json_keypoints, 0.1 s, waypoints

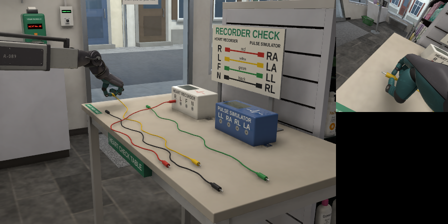R 682 351 882, 0 26 -96, 100 0 0, 0, tips 18 37 104, 19 59 104, 7 33 76, -8 29 69, -17 31 60. Base. Camera 173 -1234 1270, 43 86 -27, 89 -45 0
{"arm": {"points": [682.2, 319.3, 997.5, 671.7, 350.8, 881.8, 691.7, 350.8, 881.7], "thumb": [17.6, 36.5, 103.7], "index": [18.8, 58.6, 103.7], "middle": [6.7, 32.9, 75.7], "ring": [-7.9, 28.9, 68.8], "little": [-17.0, 30.7, 60.4]}, "base": [0.0, 0.0, 0.000]}

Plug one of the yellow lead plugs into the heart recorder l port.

{"arm": {"points": [701.4, 302.8, 1002.8, 690.4, 336.0, 887.5, 710.2, 333.5, 886.7], "thumb": [17.6, 38.2, 102.3], "index": [18.9, 55.0, 101.5], "middle": [6.7, 32.8, 75.4], "ring": [-8.0, 28.8, 67.7], "little": [-15.7, 30.0, 61.3]}}
